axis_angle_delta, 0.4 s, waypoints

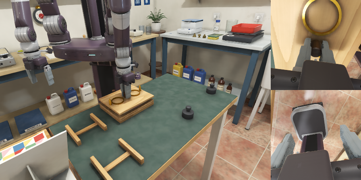R 328 -121 160, 0 0 -100, 0 -100 0, 94. L 226 277 72, 0 0 -100, -53 -85 0, 21. Base. Camera 904 550 490, -84 -28 -48, -29 96 -5

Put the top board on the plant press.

left position: -0.1 0.0 -1.0; gripper: 1.2
